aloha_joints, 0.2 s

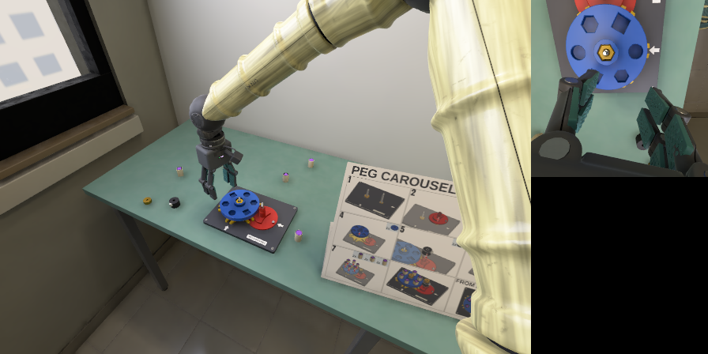R joints 131 3 42 100 136 51 18, 691 100 111, 0 -1 -100, -67 74 0, 62. Torso joints 576. Base. Head -3 41. Camera 134 -4 613, 76 -4 -65, -5 -100 0
[2.290, 0.052, 0.741, 1.738, 2.382, 0.891, 0.316, 0.55, 0.576, 0.000, 0.000, 0.000, -0.054, 0.707]

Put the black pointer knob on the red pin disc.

[2.218, 0.036, 0.839, 1.657, 2.309, 0.976, 0.021, 0.55, 0.576, 0.000, 0.000, 0.000, -0.054, 0.707]
